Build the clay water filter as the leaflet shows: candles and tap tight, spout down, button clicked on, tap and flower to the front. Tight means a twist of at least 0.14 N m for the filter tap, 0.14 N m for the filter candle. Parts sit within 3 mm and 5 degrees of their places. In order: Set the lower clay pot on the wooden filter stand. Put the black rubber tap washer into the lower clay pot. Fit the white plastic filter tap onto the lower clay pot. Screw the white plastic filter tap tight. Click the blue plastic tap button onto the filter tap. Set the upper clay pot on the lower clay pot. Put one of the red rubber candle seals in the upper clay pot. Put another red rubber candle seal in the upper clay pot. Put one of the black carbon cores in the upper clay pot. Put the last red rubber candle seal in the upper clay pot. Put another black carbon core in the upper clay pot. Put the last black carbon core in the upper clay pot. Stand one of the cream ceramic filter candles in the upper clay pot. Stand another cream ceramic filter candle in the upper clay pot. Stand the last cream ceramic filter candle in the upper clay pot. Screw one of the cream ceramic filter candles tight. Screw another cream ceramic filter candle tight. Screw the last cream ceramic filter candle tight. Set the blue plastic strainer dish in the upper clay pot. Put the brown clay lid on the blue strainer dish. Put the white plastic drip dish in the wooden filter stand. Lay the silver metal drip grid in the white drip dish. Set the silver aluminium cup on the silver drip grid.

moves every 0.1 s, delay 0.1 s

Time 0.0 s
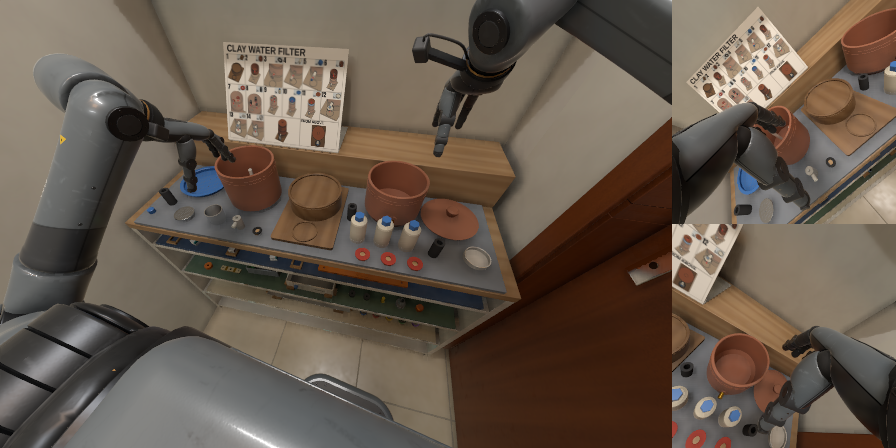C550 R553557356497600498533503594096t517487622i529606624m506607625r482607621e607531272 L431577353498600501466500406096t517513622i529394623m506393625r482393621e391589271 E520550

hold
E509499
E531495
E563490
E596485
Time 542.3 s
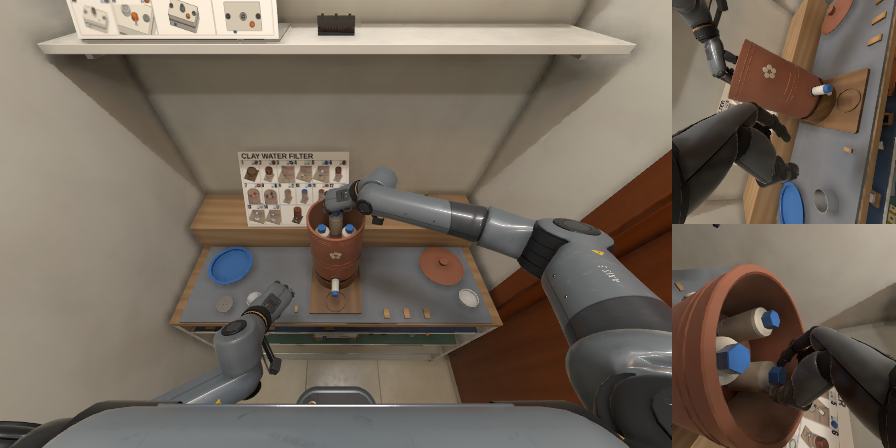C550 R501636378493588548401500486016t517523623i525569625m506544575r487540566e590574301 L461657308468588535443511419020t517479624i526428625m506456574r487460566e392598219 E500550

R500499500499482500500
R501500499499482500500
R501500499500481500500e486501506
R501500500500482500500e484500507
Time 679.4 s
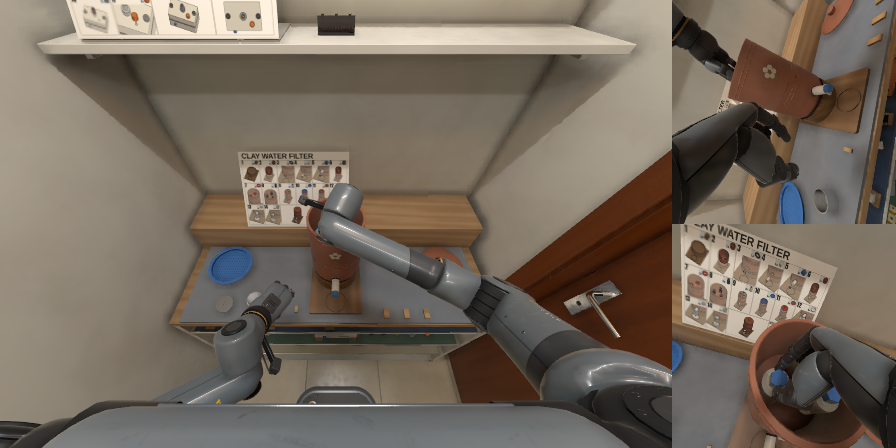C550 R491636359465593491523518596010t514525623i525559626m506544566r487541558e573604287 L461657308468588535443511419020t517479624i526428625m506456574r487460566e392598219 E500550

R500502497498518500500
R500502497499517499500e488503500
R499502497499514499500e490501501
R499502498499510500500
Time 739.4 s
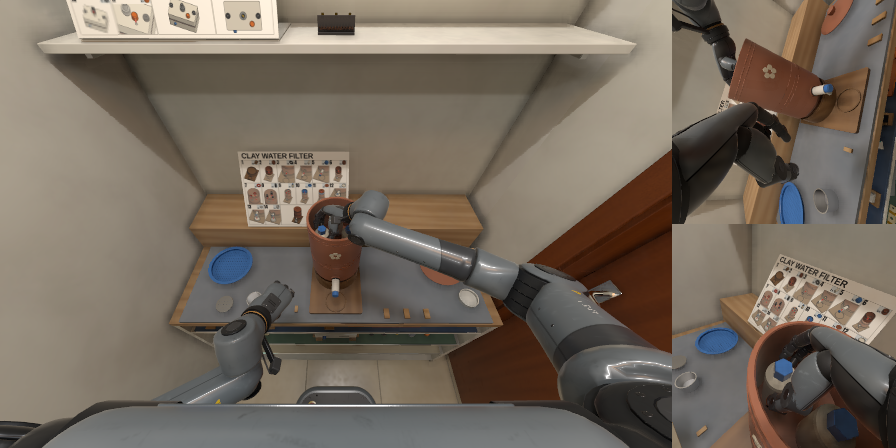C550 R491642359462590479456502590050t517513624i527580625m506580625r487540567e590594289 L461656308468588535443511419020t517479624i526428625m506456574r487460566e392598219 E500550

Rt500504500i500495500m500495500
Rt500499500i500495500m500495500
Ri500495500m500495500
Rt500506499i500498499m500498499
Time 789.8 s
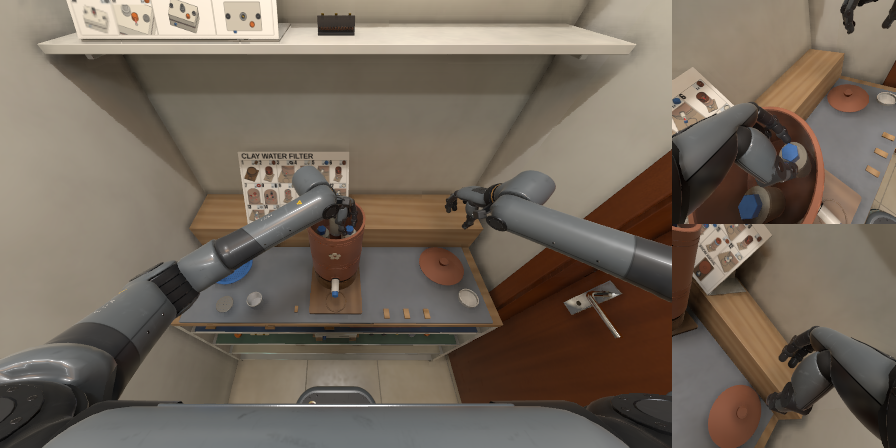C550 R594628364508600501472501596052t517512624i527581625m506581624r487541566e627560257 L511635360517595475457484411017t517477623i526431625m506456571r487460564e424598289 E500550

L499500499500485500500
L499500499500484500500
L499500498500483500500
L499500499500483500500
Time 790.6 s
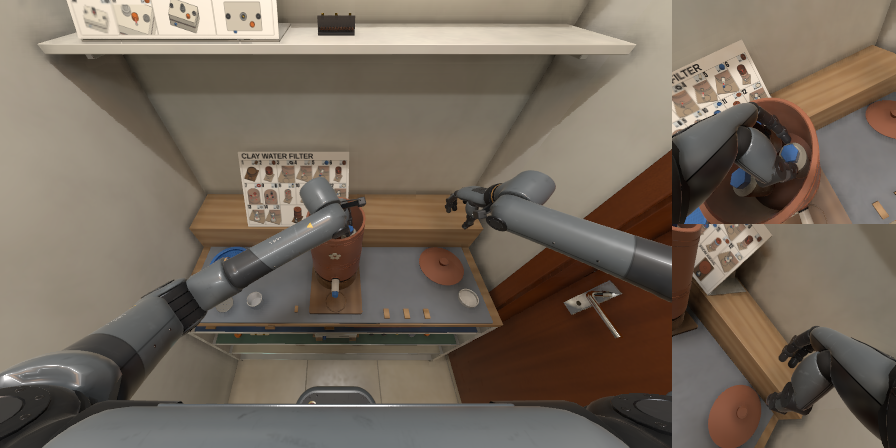C550 R594628364508600501472501596052t517512624i527581625m506581624r487541566e628560258 L510635360528595486505484401017t516477624i526431625m506456575r487459566e428605284 E500550

L500501499500484501500
L499500499500483501500
L500500498500483500500
L500500498500483500500
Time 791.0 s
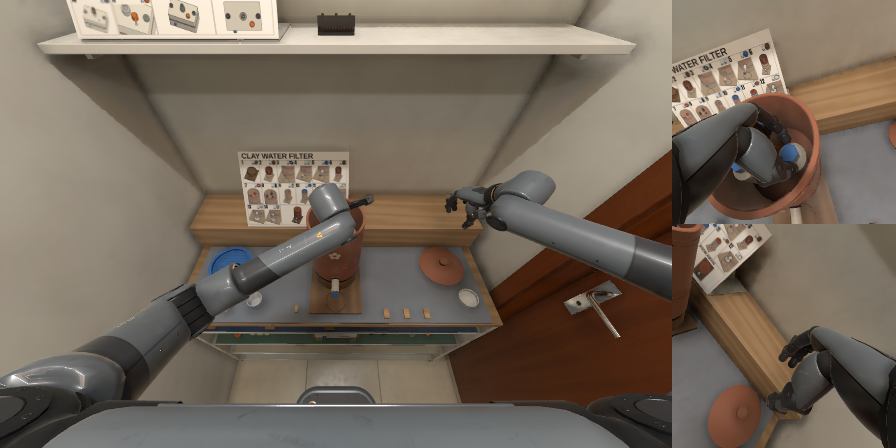C550 R594628364508600501472501596052t517512624i527581625m506581624r487541566e627560258 L510635359530595494530484406017t517477624i526431625m506456575r487459566e433607282 E500550

L500500498500484500500
L500500499500487500500
L500500499500491501500
hold
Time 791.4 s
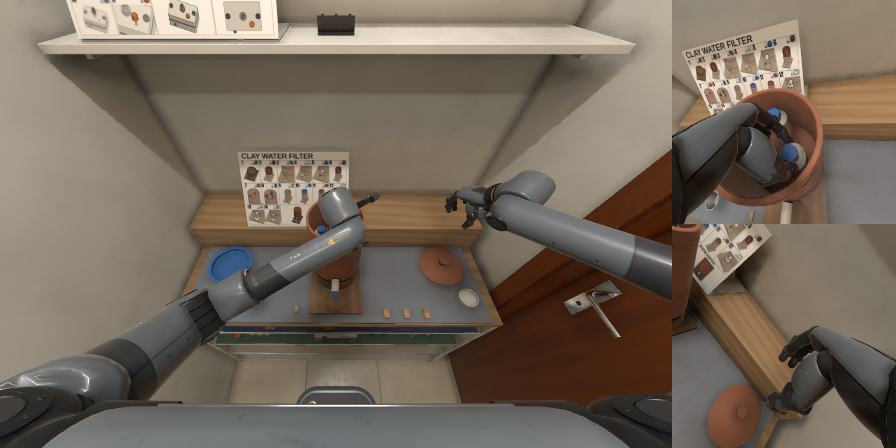C550 R594628364508600501472501596052t517512624i527581625m506581624r487541566e627560258 L510635359531595500550484415017t517477624i526431625m506456575r487459566e437609282 E500550

L499500500500499500500
hold
Lt500495500i500505500
hold
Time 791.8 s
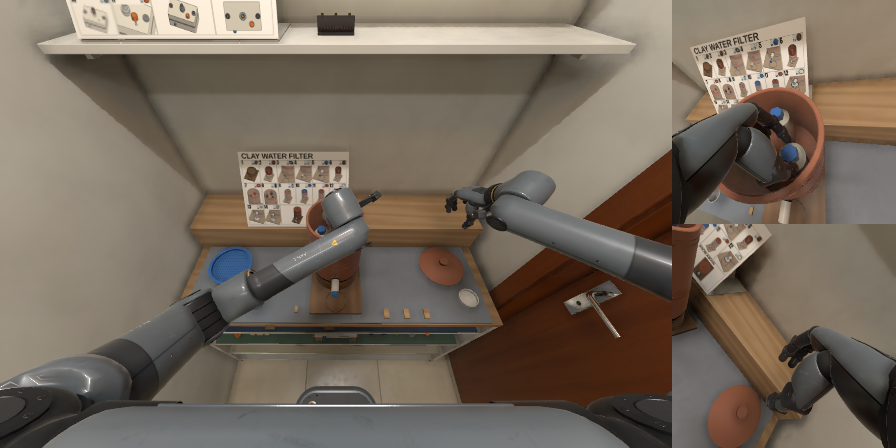C550 R594628364508600501472501596052t517512624i527581625m506581624r487541566e627560258 L510635359531595501552484416017t517477624i526431625m506456575r487459566e437609282 E500550

Lt499500500i500505500
Lt500501500i500506500
Li500505500
Li499506500
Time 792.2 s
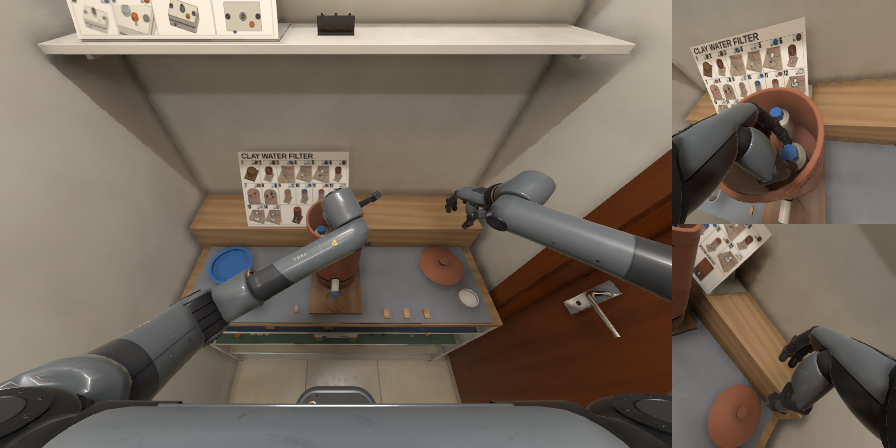C550 R594628364508600501472501596052t517512624i527581625m506581624r487541566e627560258 L510635359531595501552484416013t517476624i525437625m506456575r487459566e437609282 E500550

Lt500493499i499505498
Lt501487497i499509496m500500497r500500497
L501500499500502500500t501482496i499512495
L500500500500506500500t502484496i499513495m500500497r500500497
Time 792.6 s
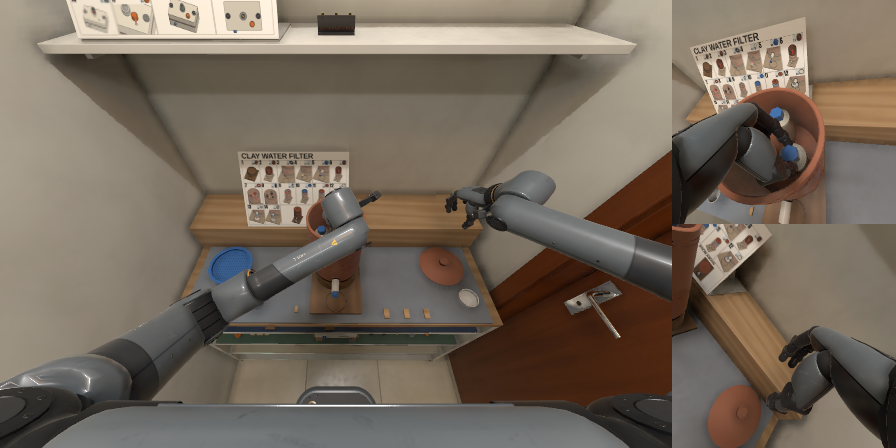C550 R594628364508600501472501596052t517512624i527581625m506581624r487541566e627560257 L510635359531595501551484416010t516475624i525439625m506456573r487459565e437609282 E500550

L499500501500511500500i499514495m500500497r500500497
L499500502500514500500m500500497r500500497
L499500502500516500500m500500497e486494504
L499500502500517500500m500500497r500500497
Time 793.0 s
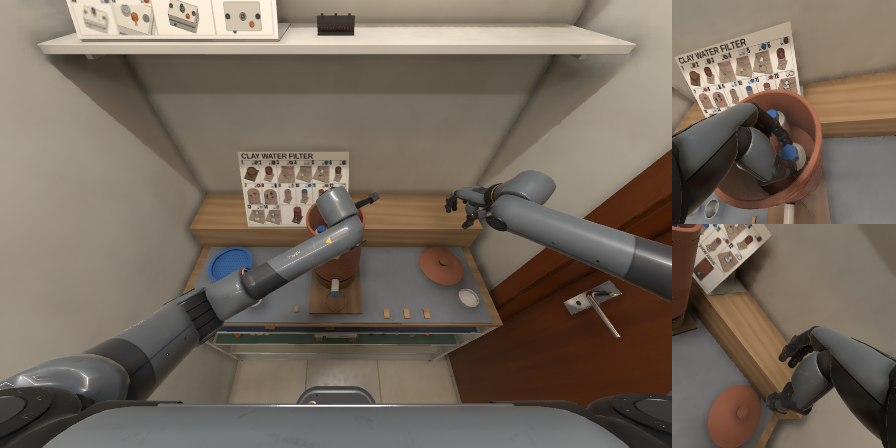C550 R594628364508600501472501596052t517512624i527581625m506581624r487541566e627560258 L510635359530595496536484408010t516474623i525439625m506456569r487459561e433607283 E500550

L499500502499517500500
L500500502499517500500m500500497r500499497
L500500502500517500500
L499500502500517499500
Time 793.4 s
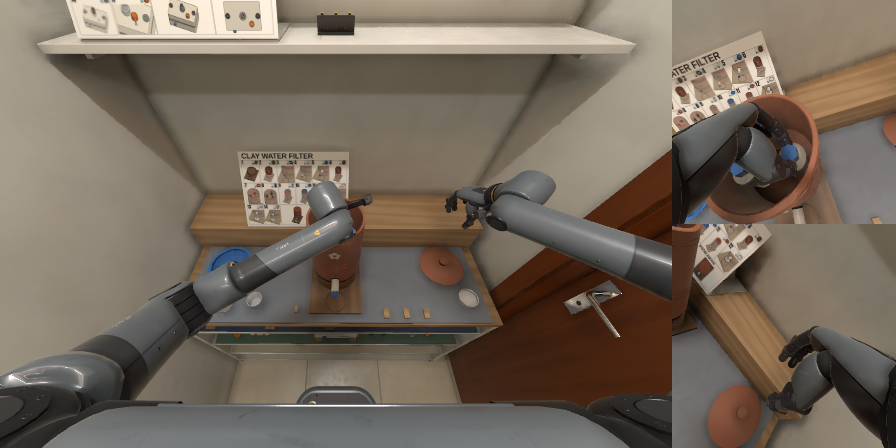C550 R594628364508600501472501596052t517512624i527581625m506581624r487541566e627560258 L510635360527595488511484402010t516474623i525439625m506456566r487459558e428604284 E500550

L499500502500517499500m500499498r500499499
L500500502500517500500
L500499501500517500500
L500499501500517500500
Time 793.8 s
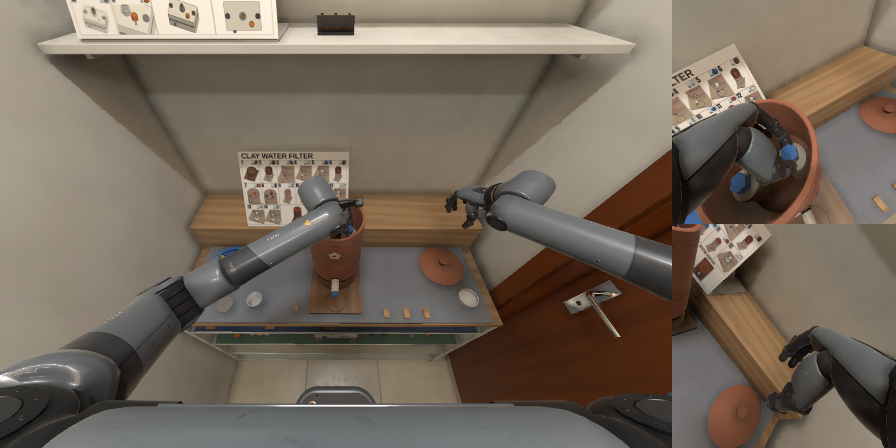C550 R594628364508600501472501596052t517512624i527581625m506581624r487541566e627560258 L511635360524595481485485402010t516474623i525439625m506455564r486458557e425601286 E500550

L500499502500517500500
L500499501500516500500
L500499501500514500500
L499499501499512500500
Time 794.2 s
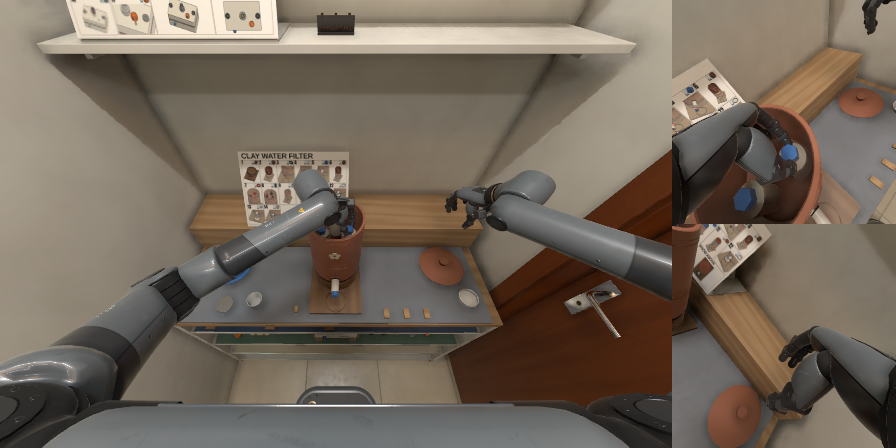C550 R594628364508600501472501596052t517512624i527581625m506581624r487541566e627560258 L511635360518595476461485409010t516473623i525439625m506455564r486458557e424598289 E500550

L499499501499508500500
L499499500500503500500
hold
hold
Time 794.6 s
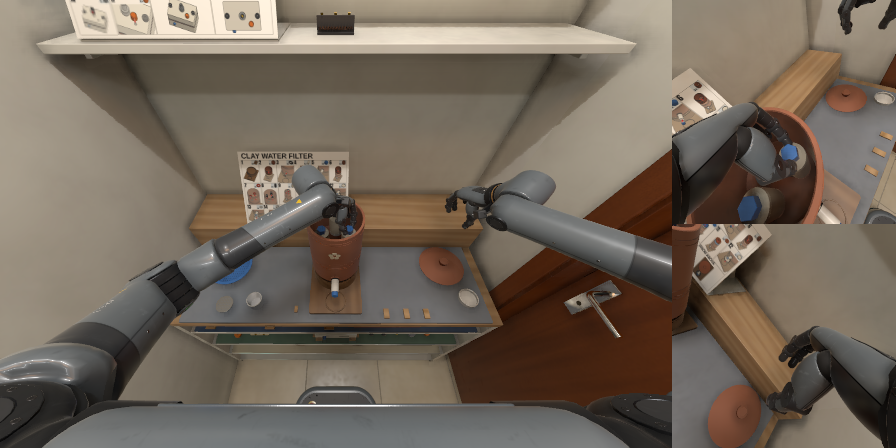C550 R594628364508600501472501596052t517512624i527581625m506581624r487541566e627560257 L511635360516595474452484413010t516473623i525439625m506455564r486458557e424597290 E500550

Lt501493499i499507498
Lt500501500i500501500
Li500499500
Lt500502500i500499500
Lt500502500i500498500
Lt500503500i500498500
Li500496499
L500500500t500501500
Li500496500m500501503r500501503
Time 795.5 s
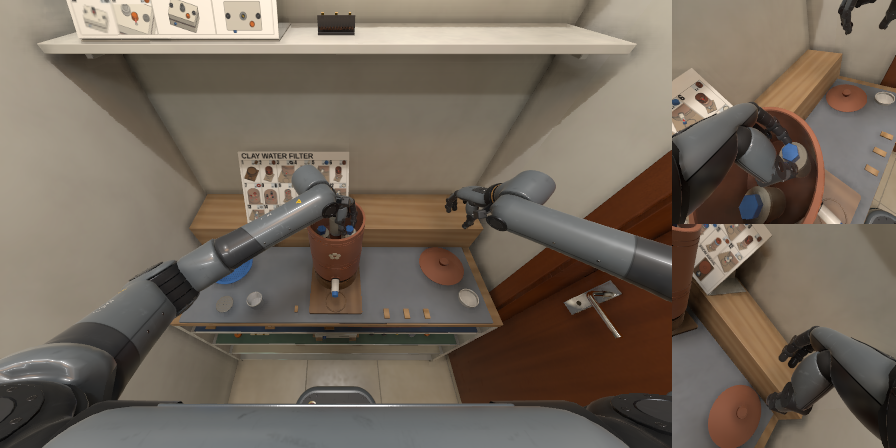C550 R594628364508600501472501596052t517512624i527581625m506581624r487541566e628560258 L511635360516595474453484413017t516478624i525434625m506455564r486458557e424597290 E500550

Lt500499500m500501507r500501505
L500500500500498500500m500502507r500501505
L499500499500493500500m500500506r500501506e498500499
L499500498500489500500m500500505r500501505
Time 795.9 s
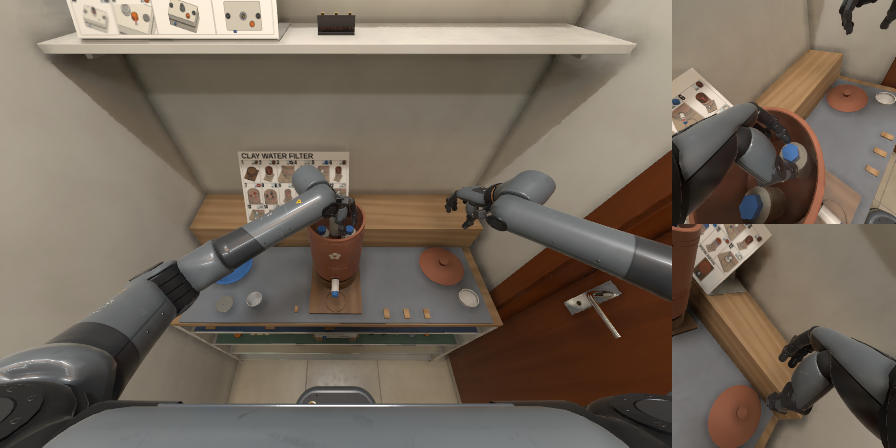C550 R594628364508600501472501596052t517512624i527581625m506581624r487541566e627560257 L511635360517595474455484412017t516477624i526431625m506457570r487459562e424597290 E500550

L499500499500486500500
L499501498500484500500r500500502
L499500498500483500500
L499500498500483500500
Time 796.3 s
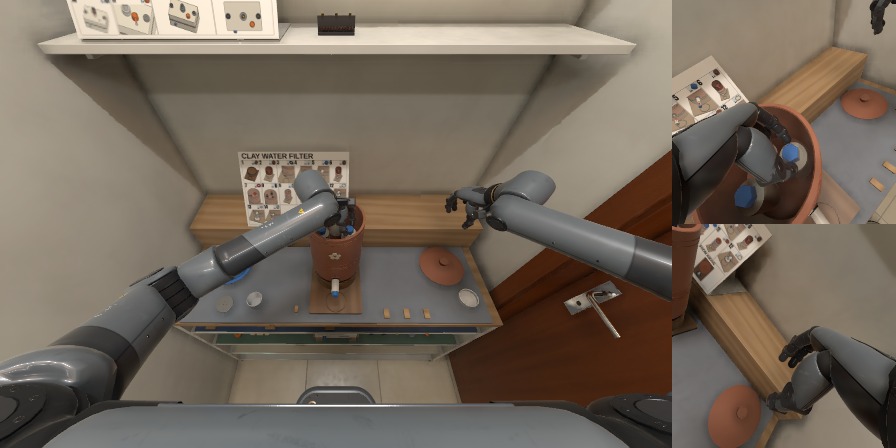C550 R594628364508600501472501596052t517512624i527581625m506581624r487541566e628560258 L510635360522595479476484404017t516477624i526431625m506457574r487460566e425600287 E500550

L499500499500483500500
L499501499500483500500
L500500498500484501500t501500500
L500500498500484501500
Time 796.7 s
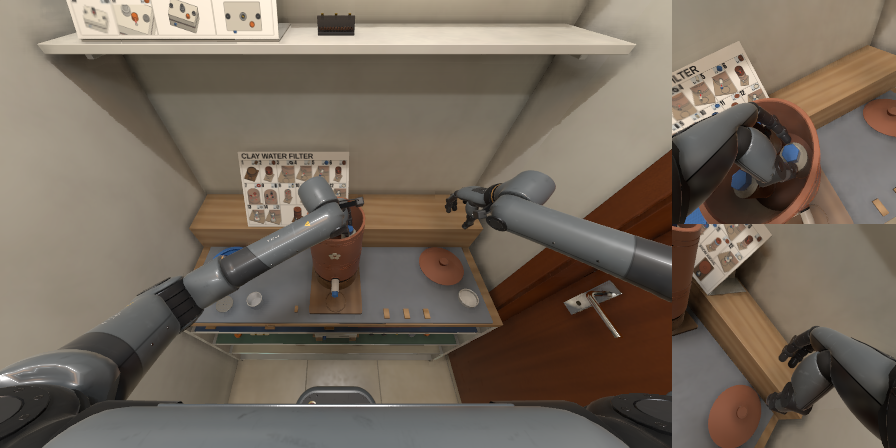C550 R594628364508600501472501596052t517512624i527581625m506581624r487541566e628560258 L510635360527595485502484401017t516477624i526431625m506457575r487460566e427604284 E500550

L500500499500483500500t501499500
L500500499500483500500
L499500498500483500500
L499500498500483500500
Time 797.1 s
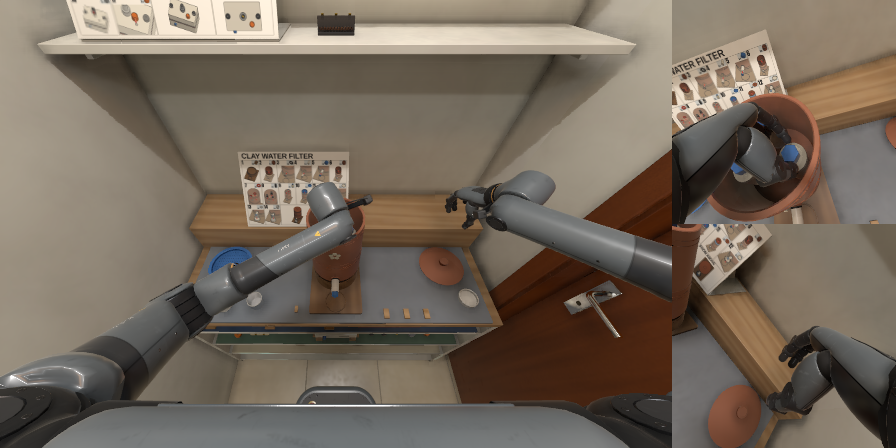C550 R594628364508600501472501596052t517512624i527581625m506581624r487541566e627560258 L510635359530595492527484405017t517477624i526431625m506457575r487460566e432607282 E500550

L500500498500484501500e511502501
L500501499500486501500
L500500500500489500500
L500500499500493500500
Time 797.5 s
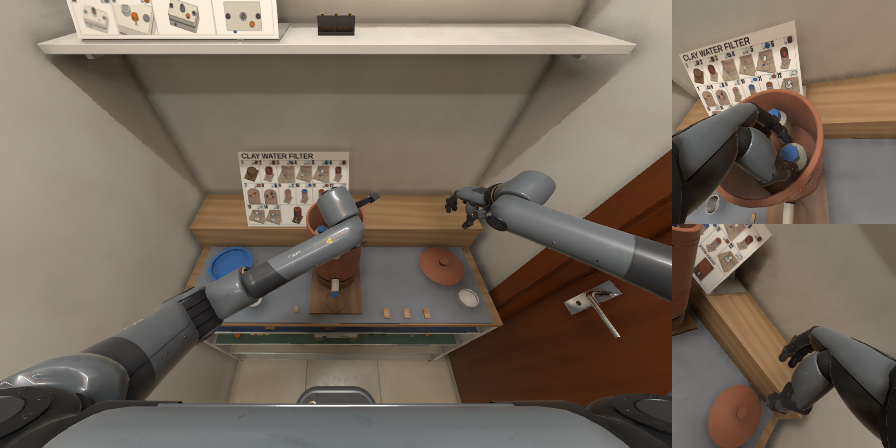C550 R594628364508600501472501596052t517512624i527581625m506581624r487541566e627560258 L510635359531595500548484414016t517477624i526431625m506457575r487460566e436608282 E500550

L500500499500497500500
hold
hold
Lt500495500i500506500
hold
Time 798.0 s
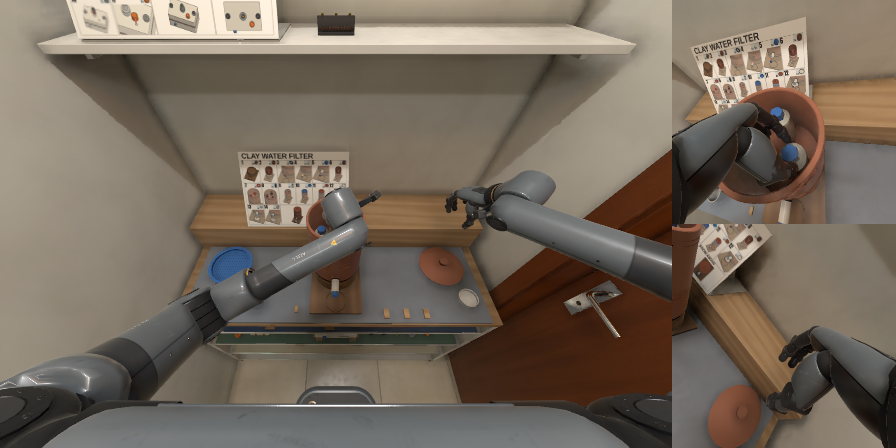C550 R594628364508600501472501596052t517512624i527581625m506581624r487541566e628560258 L510635359531595501552484416016t517477624i526431625m506457575r487460566e437608282 E500550

Lt500499500i500506500
Lt500501500i499506500
Li499506500
Lt501495499i500504499
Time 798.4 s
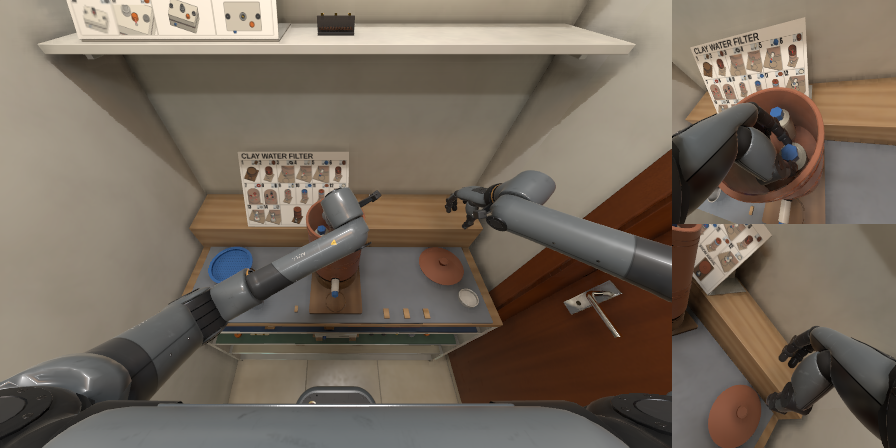C550 R594628364508600501472501596052t517512624i527581625m506581624r487541566e627560258 L510635359531595501552484416012t517476624i525438626m506457575r487460566e437608282 E500550

Lt501488498i499507497m500500498r500500498
Lt501482496i499511495m500500497r500500497
Lt501485496i499510496
Lt501491498i499506498m500500497r500500497
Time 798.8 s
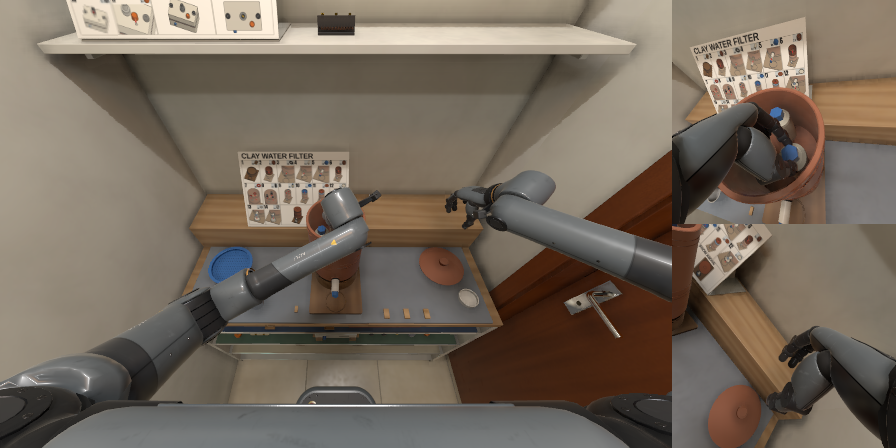C550 R594628364508600501472501596052t517512624i527581625m506581624r487541566e627560258 L510635359531595501552484416009t516473624i525439625m506457572r487460564e437608282 E500550

L499500501500502500500t502494499i500506498m500500497r500500497
L499500502500506500500m500500497
L499500502500511500500m500500497r500500497
L500500502500515500500t501491498i499507498m500500497
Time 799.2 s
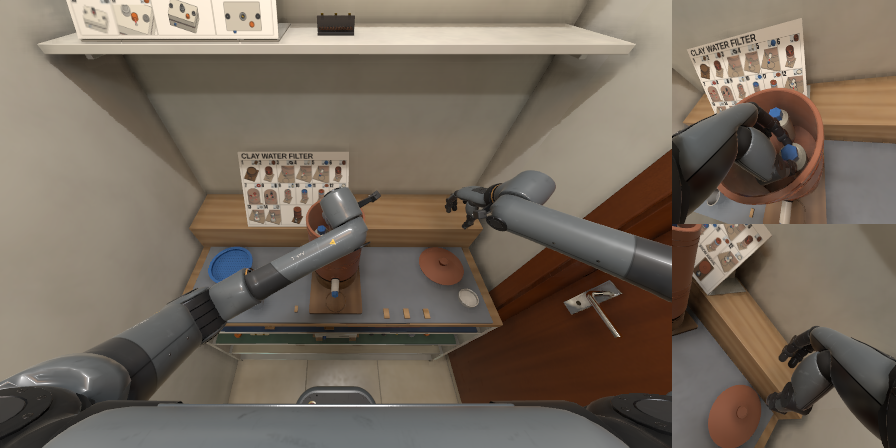C550 R594628364508600501472501596052t517512624i527581625m506581624r487541566e627560258 L510635359531595499546484413010t517474624i525439625m506457569r487460561e435608283 E500550

L500500502500516500500t501489497i500508497m500500497r500499497
L500499502500517500500t501487497i499509497m500500497
L500499502500517500500t501490498i499508498m500499498r500499498
L500499502500517500500t501488497i499510497m500499498r500499499
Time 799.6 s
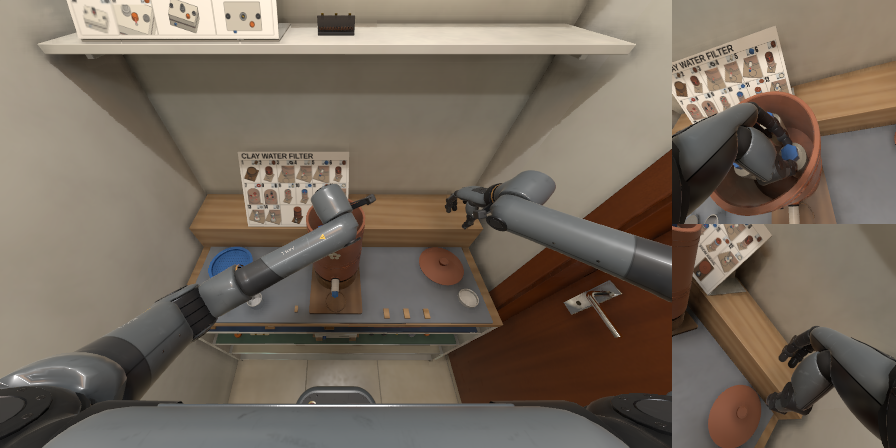C550 R594628364508600501472501596052t517512624i527581625m506581624r487541566e627560258 L510635359529595491523484404010t517474624i525439625m506456565r487459558e430606283 E500550

L500500502500517499500t501487497i499511496r500499499e488492505
L500500502500517499500t502485496i499512495m500499499r500499499
L500500502500517500500i499513495
L500500502500516500500
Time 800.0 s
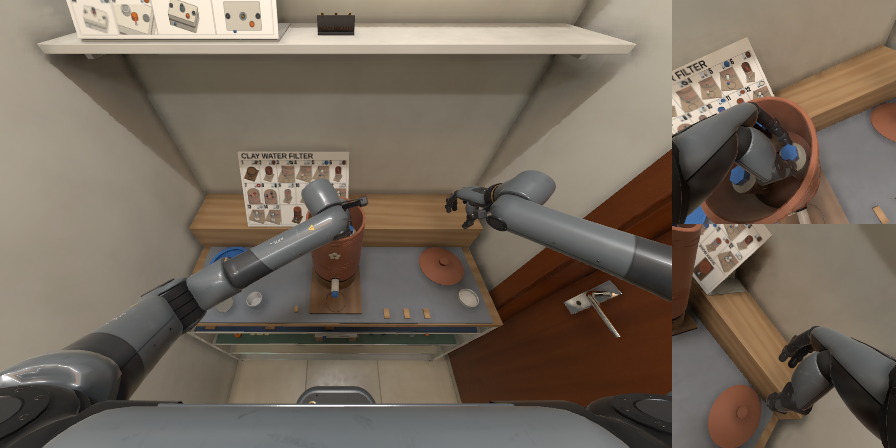C550 R594628364508600501472501596052t517512624i527581625m506581624r487541566e627560258 L511635360526595484497484401010t516473623i525439624m506455564r486457557e426602286 E500550

L500499502500516500500
L500499502500517500500
L500500502500517500500
L500500502500517500500
